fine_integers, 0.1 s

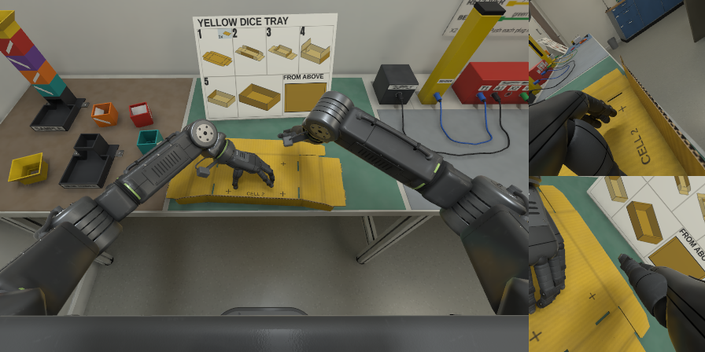R 516 -89 906, -19 -3 -98, 95 25 -19, 24, tips 47 87 63, 22 121 81, 3 126 90, -15 122 82, -34 103 72. L 474 30 828, -18 -14 -97, -2 99 -14, 81, tips 13 10 103, 18 -89 104, 3 -90 105, -11 -90 102, -24 -88 86. Base. Head 0 57. Camera 124 -1 1425, 54 0 -84, 0 -100 0
51597,-8906,90640,-18295,-23811,2122,2388,4683,8706,6254,2217,12126,8085,340,12581,8954,-1502,12164,8179,-3358,10317,7167,47409,2991,82843,117,-29491,2133,8060,1273,1009,10277,1774,-8906,10424,347,-8975,10545,-1055,-9001,10214,-2367,-8788,8574,0,0,0,-9,10015

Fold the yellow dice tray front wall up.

56453,-5706,88799,-19156,-21782,3332,2410,4723,8666,6248,2222,12241,7993,340,12844,8585,-1496,12171,8172,-3369,10341,7150,46393,2563,82773,21,-29223,2339,8060,1276,1080,10344,1775,-8905,10425,348,-8990,10543,-1055,-9012,10210,-2368,-8788,8574,8,-4,-1,5,10009
